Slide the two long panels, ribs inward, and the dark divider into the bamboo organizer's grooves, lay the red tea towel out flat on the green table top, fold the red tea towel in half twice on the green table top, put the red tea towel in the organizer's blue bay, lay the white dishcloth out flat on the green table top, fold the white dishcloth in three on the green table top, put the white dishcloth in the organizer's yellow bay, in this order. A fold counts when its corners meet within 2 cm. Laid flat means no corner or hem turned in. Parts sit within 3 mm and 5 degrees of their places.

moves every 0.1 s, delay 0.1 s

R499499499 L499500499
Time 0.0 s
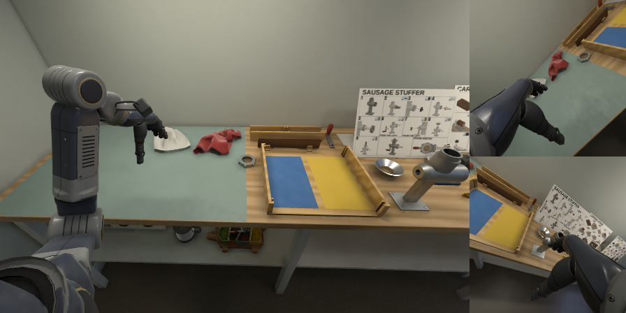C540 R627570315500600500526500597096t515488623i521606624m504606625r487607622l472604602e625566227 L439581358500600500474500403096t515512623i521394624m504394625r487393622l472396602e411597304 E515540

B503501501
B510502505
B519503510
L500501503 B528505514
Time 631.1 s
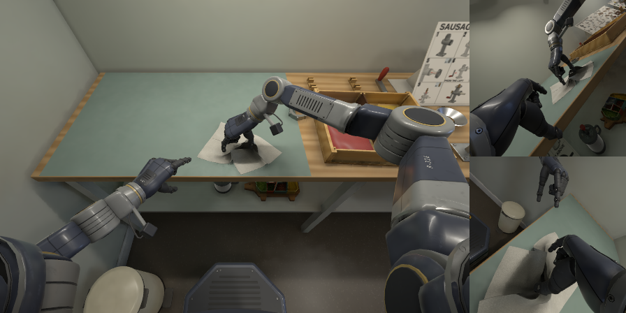C555 R499630353500600500401500485050t515502624i515591625m506543574r490540566l479540559e581566309 L456626323532581549455558432055t515501625i515405626m506456574r490460565l479461559e379584222 E500555

R507486497500515500500t501513500i501487500m500500498r500500497l500500498 L505491511494497504500t500494499i500505499m500500501r500500501l500500501
R508485496500517500500t500504500i500496500m500500501r500499500l500499500e519484492 L506489513493497505500t500496500i500508500m501500500
R509485496500517500500t500508500i500492500m500500499r500500499 L506489512493497505500t500493500i500506500
R510488495500518501500t500501500i500501500m500500501r500500501 L505490511493498505500i500504500e490479543
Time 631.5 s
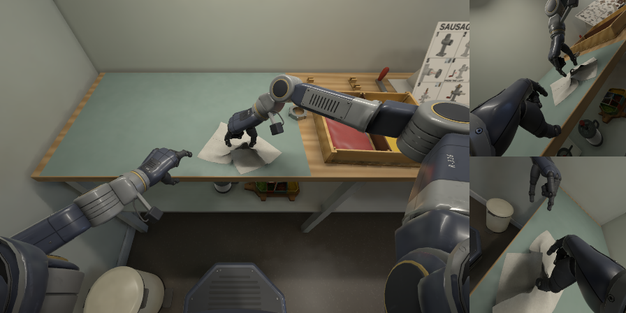C555 R503623351500600500401500513036t515511625i515581625m506543573r490540565l479539559e589560305 L458622329524589539455546424045t515494625i515413626m507456574r490460566l479461560e374579238 E500555

R510491493500518501500t500505500i500494500e517483490 L504493509493498504500i500503500
R511494492501517501500t500501500i500499500r500500501 L503495509493497504500t500496500i500503500
R512497491501517502500t500504500i500494500e515478488 L502497508493498504500i500504500
R512498490501518502500t501514498i501485498m500500497r500501498l500501498 L502499508493498504500t500497500
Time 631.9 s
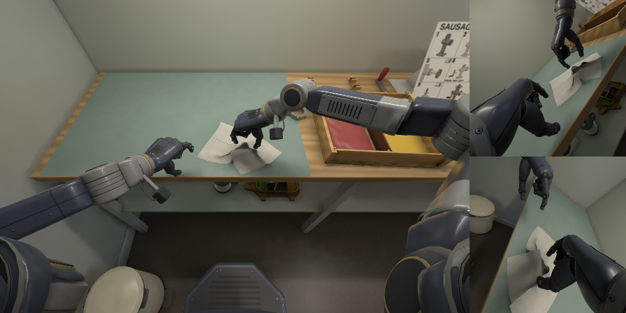C555 R507622348499600501407498536032t515514625i515578626m506543574r490540566l479539559e597551300 L459620332518594531455535418039t515490625i515416626m507456574r490460566l479461560e372569254 E500555

R512497490501518502500t500504500i500497500m500500501r500500501l500500501 L502498508493498504500t500493500i500504500
R512497489501517502500t500504500i500497500m499500500r499500500l500501500 L501499507493498504500t500497500i500504500
R513498490501517502500t499499501i499503501m500500502r500500501l500500501 L501499507494498504500t500494500i500505500e506477527
R512498490501517502500t500503500i500496500m500501500 L501499508494498504500t500497500i500505500
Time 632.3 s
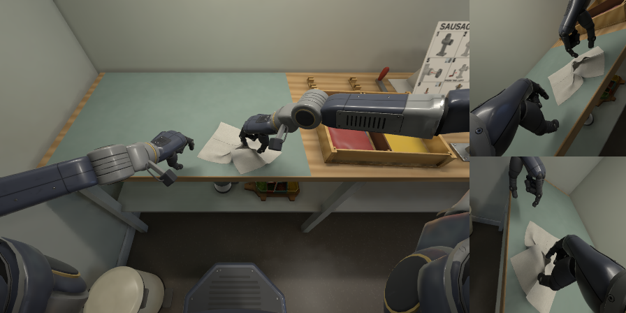C555 R513620344496600504420495559021t515521624i515572625m506543574r490540566l479539559e599538295 L459620335511597521455524414031t515485625i515421626m507456574r490460566l479461560e374559266 E500555

R512498489501517501500i500498500m500500501e506491491 L501498508493498504500t500493500i500505500
R511498490501517501500t500505499i500494499m500500499 L501498507493498503500t500496500i500506500
R511498492501517502500t500501500i500499500m500500501 L502498507494498503500t500496500i500506500
R508498495501513502500t500504499i500496499m500500499r500500499 L502498505495499503500t500496500
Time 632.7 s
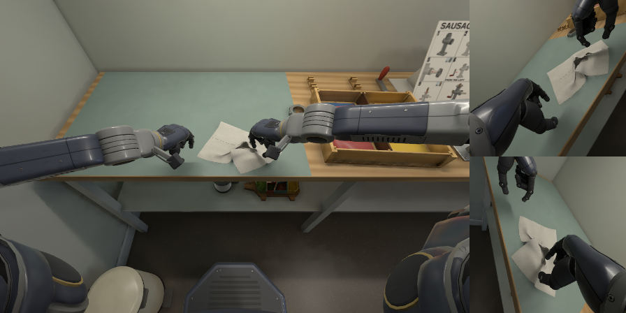C555 R518619341495600506437492578016t515525624i515568625m506543574r490540566l479539559e604539291 L459619339505599511457512410022t515479625i515428626m507456574r490460566l479461560e378549276 E500555

R505499497500507501500t500499500i500501500m500500501r500499500 L502499503497500502500t500496499i500505499r500500499l500500499
R502500498500503500500 Lt501489498i501511498m500500497r500500497l500500498
Rr500500501 Lt500499500i500501500m499500500r499500500l501500500
Li500497501r500500501l500500501
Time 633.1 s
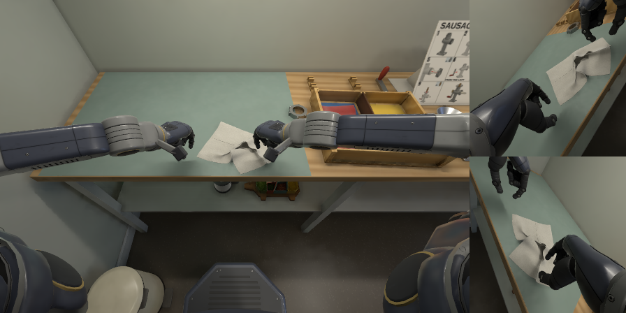C555 R519619340495600507443491582016t515524624i515569625m506543574r490540566l479539559e606542290 L460619340504600508457509410010t516472623i516436625m506456573r490460565l479461559e379547278 E500555

Lm500500502l500500501
hold
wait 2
R499500499
hold
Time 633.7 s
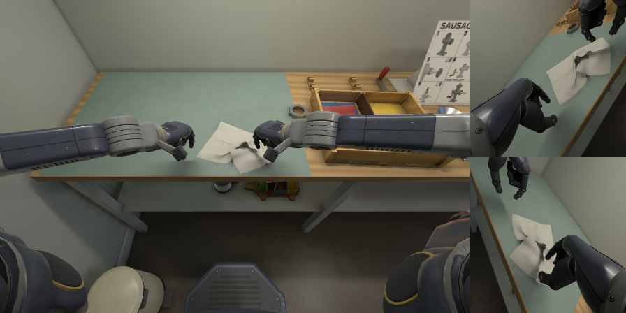C555 R519619340495600507443491582017t515524624i515569625m506543574r490540566l479539559e606542290 L460619340504600508457509410017t515476624i515431626m506456574r490460566l479461560e379547278 E500555

L500499499
hold
hold
R499501498500502500500t500502500i500499500 L502501501500502500500t500499500i499501500
R497503498499503500500t501508499i501493499m500500498r500500498l500500499 L504503504499505501500t500496500i499504500
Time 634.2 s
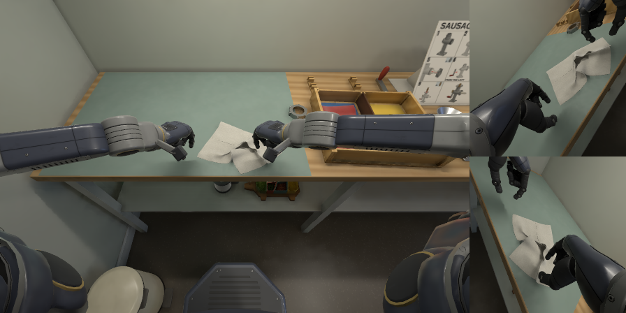C555 R519620340495600507444492582016t515524624i515569625m506543574r490540566l479539559e606543290 L460619340504600508456509411017t515476624i515431626m506456574r490460566l479461560e379547278 E500555

R495506498499505499500t500501500i500499500m500501500r500500499l500500501 L508506508498509501500t500494499i500507498m500500499r500500499l500500499
R494508499498508499500t501509498i501491498m500500498r500500498l500500499e490511512 L511508512498513501500t500497500i500505500m499500500r499500500l501500500e515484520
R492509498498510499500t499500501i499500501m500500501r500500501l500500501 L513509514499516502500t501496499i501506499r499500500
R491510498498510499500t499501501i499499501 L513508514499516502500t501489497i502512497m500500497r500500498l500499498
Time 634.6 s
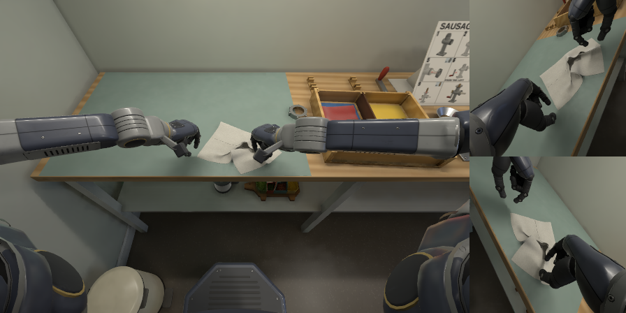C555 R516624339497600504453495588006t516531623i516562624m506544573r490540565l479539559e602548295 L464623345502600505440505420009t515471624i515437625m506457574r489460566l479461560e385541286 E500555

R491510497498510499500t499500501i499500501 L514508514498516502500t500497500i500503500m501500500r501500500l499500500
R492510496498509498500t500504500i500496500 L513508515498516502500i500501501m500500501l500500501
R492510497498509498500t500505500i500495500 L513509514499516501500t499502502i499499502m500500502
R492510498498509499500t500504500i500495500e485509512 L512509511499515501500t500498501i500502501l501500500
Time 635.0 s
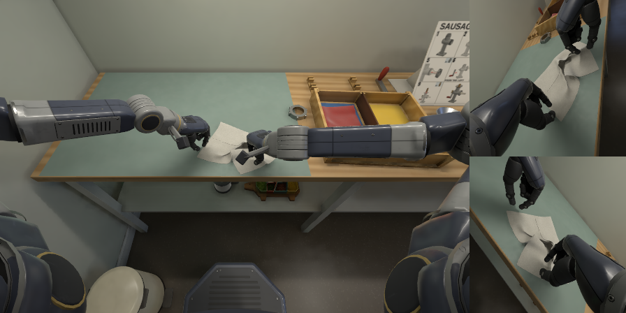C555 R512628338499600501467499594004t515533624i515561625m506543574r490540566l478539560e596554300 L470627352501600501423501437003t515467624i516442625m506457574r490460566l479461560e391545294 E500555

R494509498499506500500t500504500i501495500 L508509507499510501500t500496500i500502500
R497508499500503500500t500504500i501495500 L505508503500505500500t500495500i501506500
R499508498500502499500t500504500i501495500 L504508501500503500500t500495500e503510504
R499507498500502500500t500504500i501495500 L503508501500503500500t500496500i501505499
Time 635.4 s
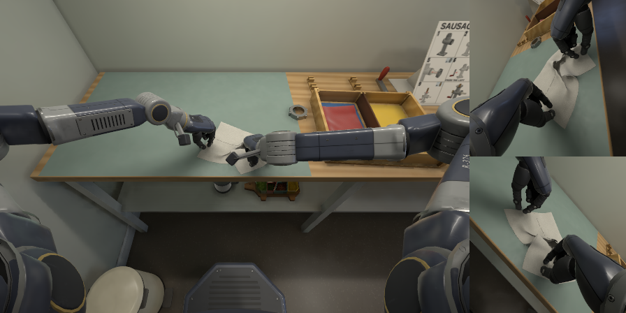C555 R510633338500600500473500596000t515538624i517554626m506543574r490540566l478539560e592558303 L473632354500600500416500446000t515461624i517448626m506456574r491460566l479461559e393553297 E500555

R499505499t500504500i500496500 L501506501t500495500
R499503499t500504500 L500504500501501500500t500497499i500504499
Rt500507498i501491497m500500499r500500499l500500499 L500501500t500493498i500504499m500500499r500500499l500500499
Rt502517493i504481492m500500497r500500497l501500497 L500500499500500500500t501489497i501507498
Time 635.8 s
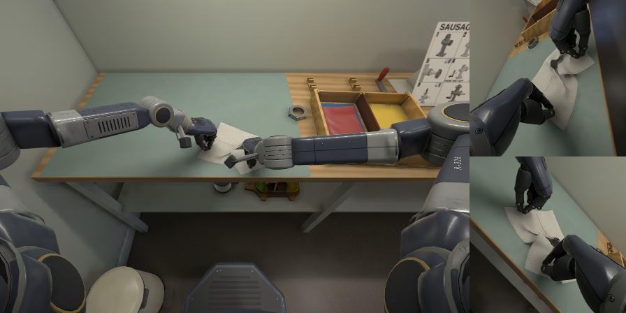C555 R510635338500600500474500597000t515541625i517551626m506544574r490540566l478539559e592560303 L473634355500600501415500447000t515461625i517450625m506456574r491460565l479461559e394555297 E500555

Rt504527487i506471486 Lt504465483i506531482m500500497r500500497l500500497
Rt504531484i507468482m500500497r500500497l501501497 Lt504467484i506530483m500500497
Rm500500497r500500497l501500497 Lt504472487i505526486m500500497r500500497l501500497
R501500499t503518493i503483492m500500497r500500497l500500498 Lt506470485i506529484m500500497r500500497l501499498
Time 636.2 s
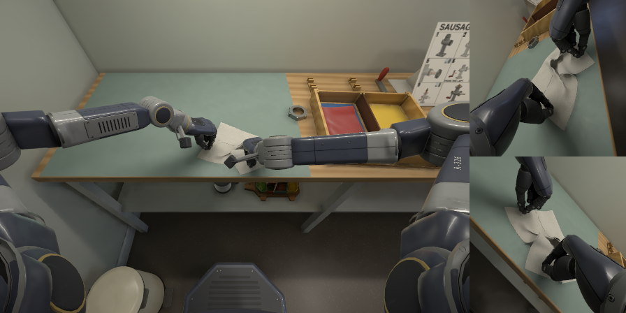C555 R510634338500600500474500597000t513542624i517549625m506544570r490540562l479540556e592560303 L473634355500600500415500447000t512458624i517451625m506456571r491460562l479461556e394555297 E500555

Rt505522491i504479490m500500497r500500497l500500498 Li506529483m500500497l501499498
R500501499t506529486i506472485m500500497r500501498l500501498 L500501499m500500497r499500497l500500498
R500502499t506531484i506469482m500500497r500501498 L500502499i506528484m500500497l500500498
R500503499t505528487i505472485m500500497r499501498l500501498 L500502499t507470485i506529484m500500497r500499498l500500498
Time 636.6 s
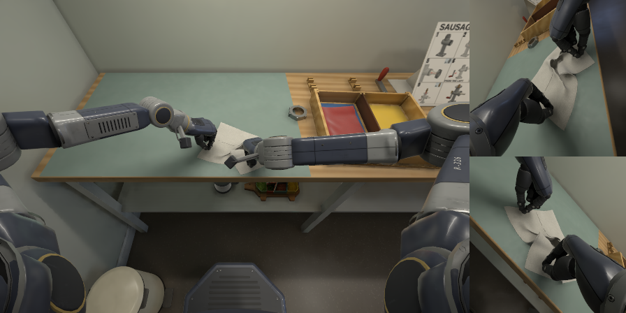C555 R510635338500600500474500597000t512543624i517550625m506544566r491541559l479540553e592560303 L473635355500600500415500447000t512458624i517451625m506456567r490460559l479460554e394556297 E500555

R500503499t506523490i505476488m500501498 L501502499t507469484i506530483m500500497r500499498l500499498
R500502499t506520491i504479490r499501499 L501502499t507470485i506529484
R500501499t508530484i507468481r500502499 L500502498t505489496i502510496m500499499r499498499l500499500
R500502498i507468481m500500499l500501499 Lt505492497i501508497m500500502r500499501l500500501
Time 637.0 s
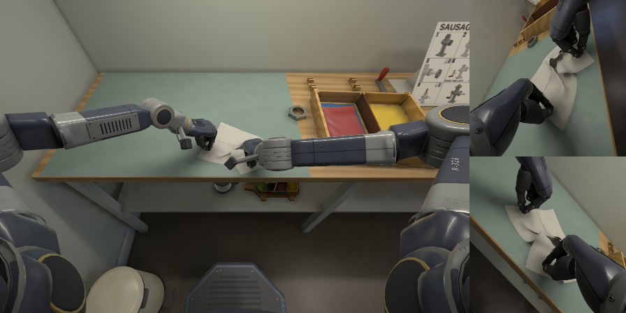C555 R510636338499600500474500597000t511543623i517549625m506545564r490542557l479541552e592561303 L473636355500600500415500447000t513458624i518450625m506456564r490458557l479459552e394557297 E500555

Rr500501499 Lt507469484i506533480m500500502l500500502
Lm500499500r500499500l500499500
Rm500501499 Lm500499498r500499499l500499499
Lr500499498
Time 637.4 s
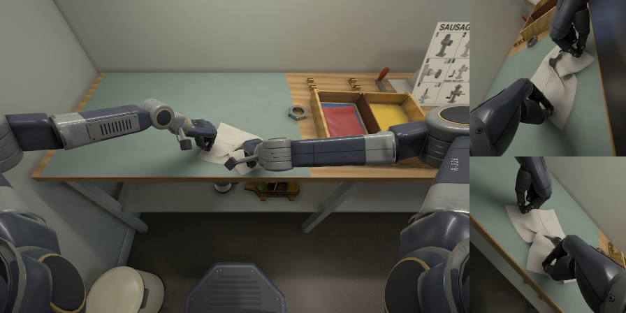C555 R510636338499600500474500597000t510544623i517549625m506545563r490543556l478542551e592561303 L473636355500600500415500447000t509448620i520465619m506455565r490458558l478458552e394557297 E500555

R501501499 Lt510480489i504516488m500500498l500500499
Lt509482491i503515490
Li503514490l500500499
Lt507499501i499496502m500501501r500500501l501500501
Lt507500502i499495503m500501502r500501502l501501502
Rr500501499 Lt507502502i499493503m500501503r500501503l501501503
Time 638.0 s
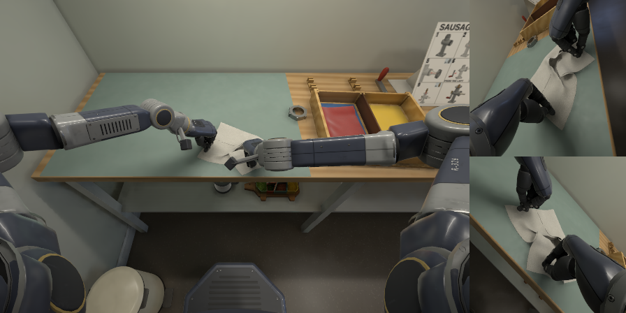C555 R510636338499600500474500597000t510544623i517549625m506545563r490543556l478542551e592561303 L473636355500600500415500447000t508449621i519462621m506455565r490458558l479459553e394557297 E500555

Lt507509504i498487505m500501505r500501504l500501503
Lm500501506r500501505l500501504
Lt510478488i504518488m500501501r499500500l501500500
Lt510477488i504519488m500500497r500500497l500499498
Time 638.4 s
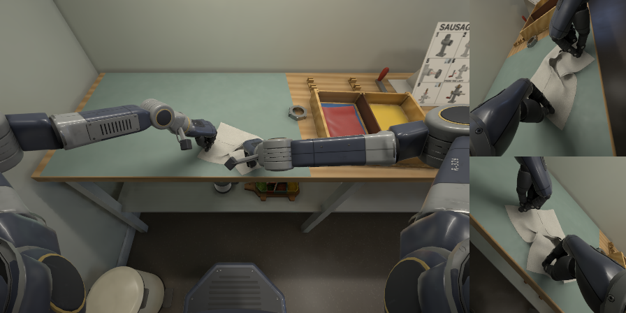C555 R510636338499600500474500597000t510544623i517549625m506545563r490543556l478542551e592561303 L473636355500600500415500447000t509449621i519462620m506456569r490459562l479460556e394557297 E500555

L500500500m500500497r500500497l500499498
R502502499500498499500 L499501500i503513492m500500497r500499497l500500498
R502502499500496499500 L499501500t506509504i497486506m500501498r500499499l500500499
R504502498500494500500 L497500501i498487506m500501501r500500502l501501502
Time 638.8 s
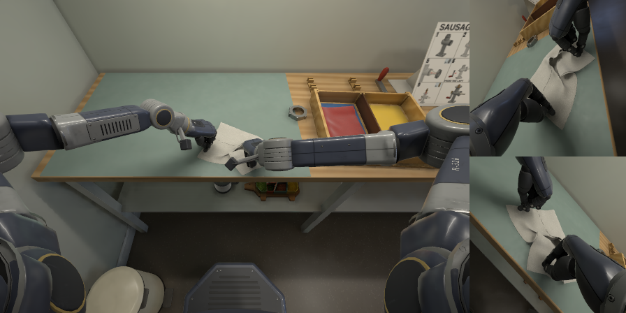C555 R510636338500600500470500595000t510544623i517549625m506545563r490543556l478542551e593560303 L473636355500600500415500447000t508449620i519461621m506455567r490458558l478459553e394557297 E500555

R505502498500491500500 L496500501t507508504m500502504r500501504l501501504
R505502498499489500500t509529485 L496499501t510478489i505521486m500501502r500501502l500501502
R505502498499489500500e507488496 L497499501t510477488m500500498r500499498l500499498
R506502497500490500500 L496500501r500500497l500500498e500501500
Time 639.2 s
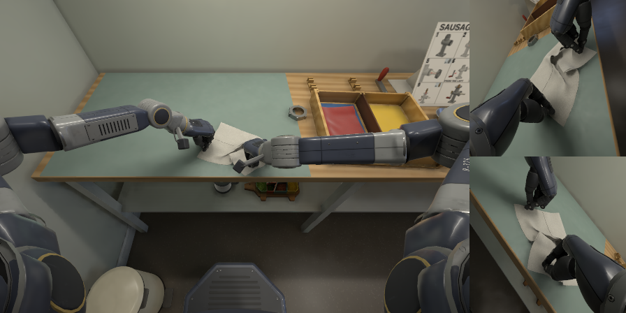C555 R511636338499600500457500590000t510544623i517549625m506545563r490543556l478542551e596556300 L471636356500600500415500447000t509447619i520466618m506456568r490459561l479460555e393558296 E500555

R506502497500489500500 L496500501t510481490i504515489m500500497r500499497l501499498
R505502497500489500500 L496499501i503514490m500500497r500499497l500499498
R505502498500489499500 L497500500m500500497
R505502498500489499500 L496500500t507506504i498488506m500501499r500500501l500500501
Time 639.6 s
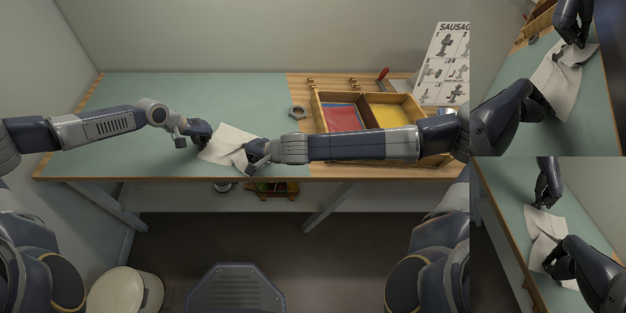C555 R513636337500600500442500582000t510544623i517549625m506545563r490543556l478542551e598551299 L469636357500600500415500447000t509446619i520467618m506454566r490458557l479459552e392558296 E500555

R505501498500489500500 L496500501m500502502r500501504l500501503
R506502497499489500500 L496499501t510481490i504517488m500502501r500501502l500501502
R506502497499489500500 L496499500t510478488i505521485m500500498r499500499l500500499
R505502497500490500500 L496499501i504519486
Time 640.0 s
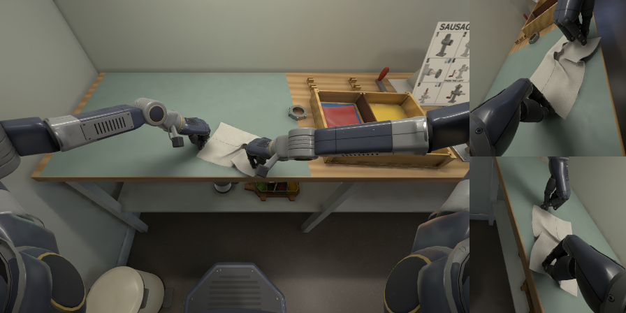C555 R515636336500600500428500569000t510544623i517549625m506545563r490543556l478542551e598544298 L467636358500600500415500447000t508446619i520468617m506455566r490458559l478459553e391559295 E500555

R505502498500490500500 L496499501t510482490i503514490m500500497r500499498l501499498
R504502498500492499500e487478505 L497499501t510483491r500499498l500499498
R503502499500495499500 Li502509494m500500498
Lt507506504i498489506m501502500r500500501l500500501
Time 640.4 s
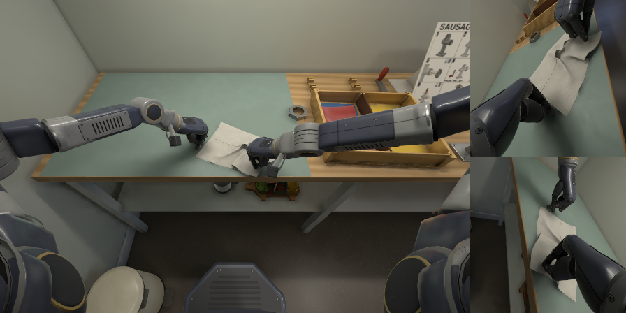C555 R516636336500600500421500562000t510544623i517549625m506545563r490543556l478542551e594535300 L466636358500600500415500447000t508445618i520467618m506454565r490457557l478458551e391559294 E500555

Lm501502502r500501503l501501503
Lt507508504i498489505m500502503r500501504l501502504
Lt507509504i498488505m500501505r500501505l501502504
Lm500501505r500501505l500501504
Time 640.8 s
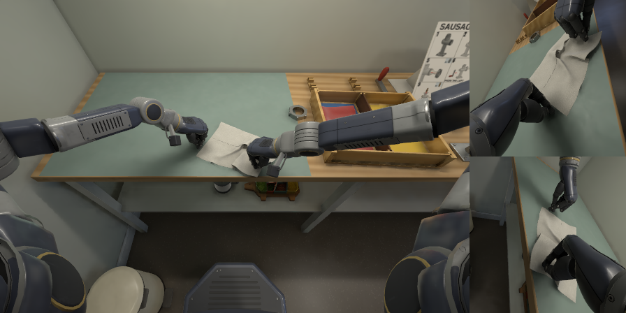C555 R515636336500600500421500562000t510544623i517549625m506545563r490543556l478542551e593535300 L466636358500600500415500447000t508450621i519460621m506456568r490459561l479460556e391559294 E500555

Lm500501505r500501504
Ll500500502
Lm500500502r500500502
Lm500500502r500500501l500500501
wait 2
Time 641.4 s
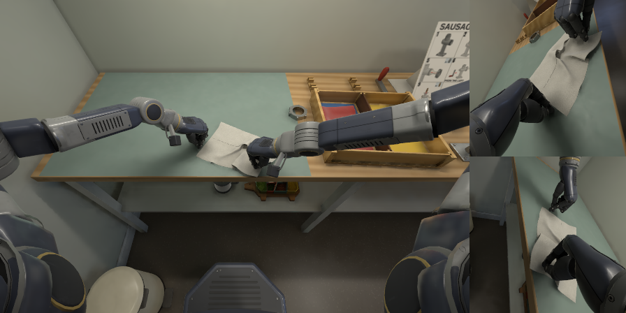C555 R516636336500600500421500562000t510544623i517548625m506545563r490543556l478542551e593535300 L466636358500600500415500447000t508452622i518458623m506457574r490460566l479461559e391559294 E500555

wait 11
R502502498
hold
hold
hold
hold
hold
hold
hold
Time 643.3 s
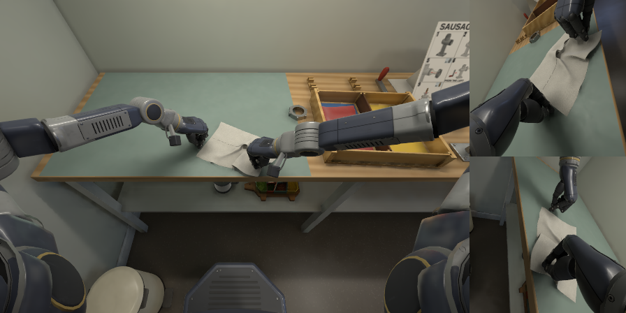C555 R516636336500600500421500562000t509553619i520535619m506546562r490543556l478542551e593535300 L466636358500600500415500447000t508452622i518458623m506457574r490460566l479461559e391559294 E500555

Rt509520490i503484489
R500499499
hold
hold
hold
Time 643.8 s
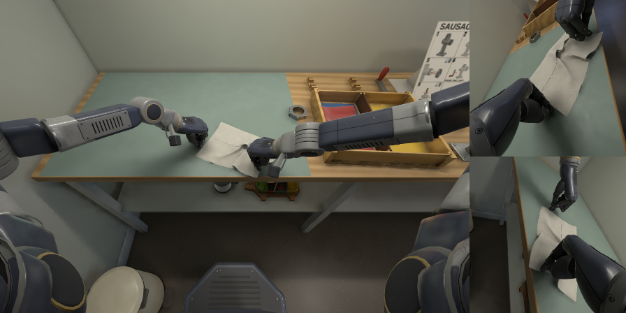C555 R516636336500600500421500562000t509554619i520535619m506546562r490543556l478542551e593535300 L466636358500600500415500447000t508452622i518458623m506457574r490460566l479461559e391559294 E500555

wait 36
R500498499 L500498499
R500496499t509514493i503489492m500499501r500499501l500500501 L500496499
R499493499500501500500t507499500i499504501m500499503r500498503l501499504 L500492499t507510503i498488504
R499490499500502500500t506489505i497515506m500498507r500496506l501498507 L500489499t507508503i498489503
R499489500500502500500t504480505i496521506m500498510r500499505l500498504 L500488499t506514502i497483503e501492502
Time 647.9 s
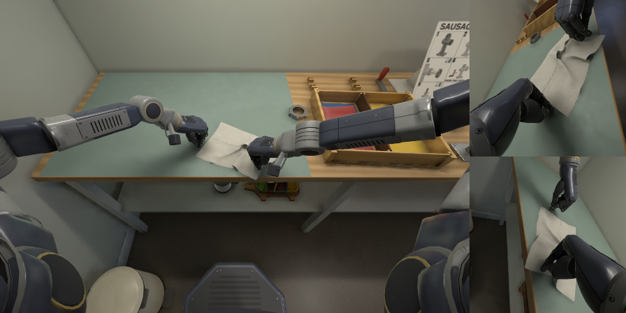C555 R516634336500600499422500563000t509552619i519537619m506545564r490542558l479541553e593532299 L466634358500600500415500447000t508454622i518455624m506457574r490460566l479461559e391558294 E500555

R500490500500503500500t506485505i497520506r500499504e503498496 L502489500t506505502i498491502
R503492502500508500500t505481504i496522505m500500505l500500502 L506492503t506513502i497484503
R506495504500514500500t507489503i498515504r500500502 L510494506500501500500t503505501i499494501
R507497506500516500500t504492501i499510501r500500502 L512495508t501508500i499491500
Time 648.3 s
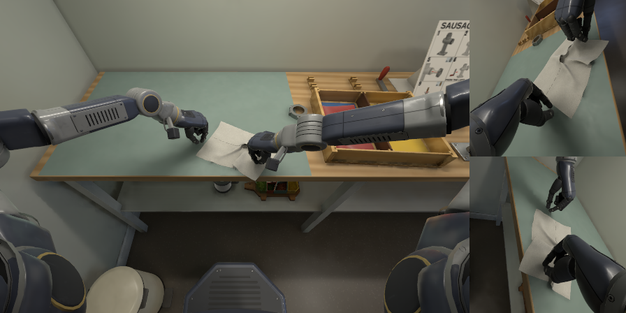C555 R517629338500600499431501572002t513534624i516559625m506544574r490540563l478540558e597534297 L468629360500600500415500448002t514466624i516441626m506457574r490460566l479461559e392555296 E500555

R507497507501517500500t502496500i500505500r500500502l500500501 L511496508500501500500t501502500i500497500
R507497507501517500500t501495500i499505500r500500502 L511497508t501505500i500494500
R506496506500517500500 L511497509i500497500
R506496506500516500500t500496500i499504500l501499501 L511496509500501500500t500505500i499495500
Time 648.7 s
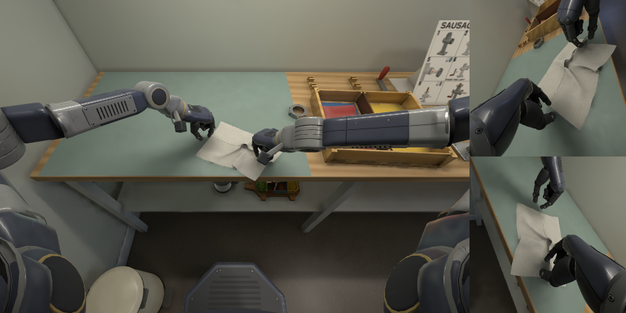C555 R520628341500600500449500586010t515529624i515564625m506544574r490540566l478540559e600541295 L472627363500600500414500449008t515470624i516436626m506457574r490460566l479461559e397555299 E500555

R506497507500516500500t500496500i500504500e497506504 L511497507t500503500i500498500e512500509
R506498507500517500500 L511497507501501500500t500504500i500496500
R506498506501517500500i500502500 L511497508501501500500
R506500505500516499500t500499500 L511500508
